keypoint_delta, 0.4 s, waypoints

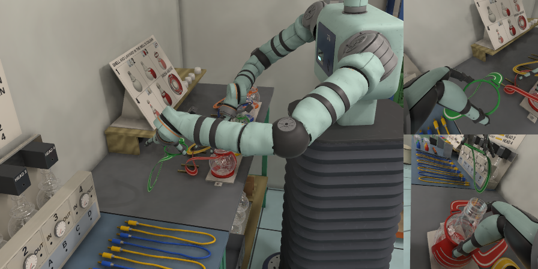R 38 693 1206, 12 93 -34, -91 -4 -42, 81, tips 11 3 106, 23 83 106, 4 132 82. L -110 580 1012, 34 85 41, 84 -8 -53, 81, tips 10 -1 106, 23 -79 107, 4 -129 85. Base. Camera 1596, -2 47 88, 100 5 0

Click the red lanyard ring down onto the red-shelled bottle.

R500503500496500497504500501t500509502i500493502m500500500 L500500500496500503504499498t501492501i499505501 B500500500
